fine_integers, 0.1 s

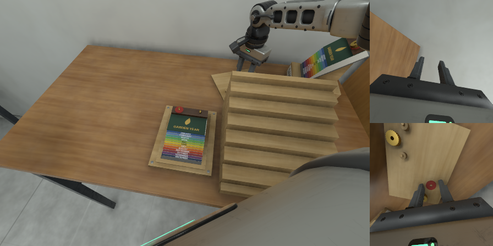R 512 -445 20, 0 0 -100, 95 33 0, 36. L 568 278 194, 96 -15 -23, 23 -4 97, 36. Base. Head -23 55. Camera 107 -28 448, 53 -22 -82, -39 -92 0
51151,-44513,1996,-18227,-25583,34,3585,56769,27843,19419,14596,12473,9923,3637,0,0,0,-3982,9584

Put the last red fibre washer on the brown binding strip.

51156,-44519,1991,-18229,-25582,42,0,56773,27845,19420,14595,12474,9924,3637,-9,0,0,-3982,9574
